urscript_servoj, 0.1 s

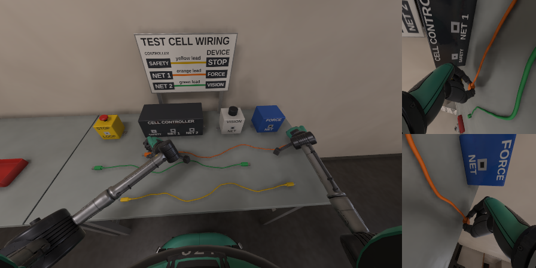R joints 12 31 0 85 -10 -52 -8, 533 -521 27, 4 -71 -70, 100 5 0, 2, tips 15 35 124, 16 60 126, 7 44 70, -10 40 62, -21 39 56. L joints 27 26 -50 98 -21 -96 30, 484 226 31, -5 70 -71, -100 -6 1, 2, tips 15 -36 124, 16 -61 125, 7 -44 71, -10 -40 63, -21 -39 57. Torso joints 289. Base. Head -2 43. Camera 117 -3 563, 67 -3 -74, -4 -100 0
servoj([0.2061, 0.5433, -0.0081, 1.4861, -0.1675, -0.9018, -0.1311]) # right
rq_move(249) # right
set_thumb([0.015, 0.035, 0.124]) # right
set_index([0.016, 0.060, 0.126]) # right
set_middle([0.007, 0.044, 0.070]) # right
set_ring([-0.010, 0.040, 0.062]) # right
set_little([-0.021, 0.039, 0.056]) # right
servoj([0.4799, 0.4481, -0.8713, 1.7091, -0.3740, -1.6744, 0.5305]) # left
rq_move(250) # left
set_thumb([0.015, -0.036, 0.124]) # left
set_index([0.016, -0.061, 0.125]) # left
set_middle([0.007, -0.044, 0.071]) # left
set_ring([-0.010, -0.040, 0.063]) # left
set_little([-0.021, -0.039, 0.057]) # left
set_torso([0.289])
set_base([0.000, 0.000, 0.0000])
set_head([-0.0398, 0.7506])

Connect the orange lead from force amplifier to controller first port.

servoj([0.1863, 0.5910, 0.0006, 1.5831, -0.0717, -0.9430, -0.2022]) # right
rq_move(255) # right
set_thumb([0.016, 0.042, 0.122]) # right
set_index([0.017, 0.052, 0.124]) # right
set_middle([0.007, 0.044, 0.067]) # right
set_ring([-0.010, 0.040, 0.059]) # right
set_little([-0.020, 0.040, 0.055]) # right
servoj([0.4997, 0.4725, -0.8623, 1.7959, -0.3438, -1.6876, 0.4508]) # left
rq_move(255) # left
set_thumb([0.015, -0.041, 0.122]) # left
set_index([0.016, -0.055, 0.123]) # left
set_middle([0.007, -0.044, 0.069]) # left
set_ring([-0.010, -0.040, 0.061]) # left
set_little([-0.021, -0.039, 0.055]) # left
set_base([0.000, 0.000, -0.0001])
